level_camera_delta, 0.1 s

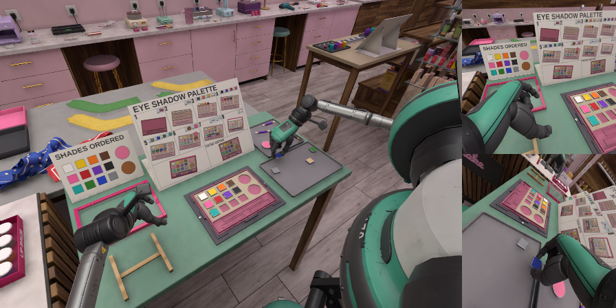R 204 618 714, -1 100 0, -91 0 -41, 11, tips 15 30 125, 15 66 126, 6 44 67, -10 41 60, -21 40 54. L -189 551 392, 46 82 34, 60 0 -80, 45, tips 15 -6 124, 15 -87 126, 6 -44 74, -10 -40 66, -22 -39 59. Base. Camera 658, 2 66 75, 100 -3 0

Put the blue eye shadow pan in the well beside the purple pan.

R488489486500499500489t500507498i500493498m500500500r500500500l500500500 L500500500t500500500i500500500m500500500r500500500l500500500
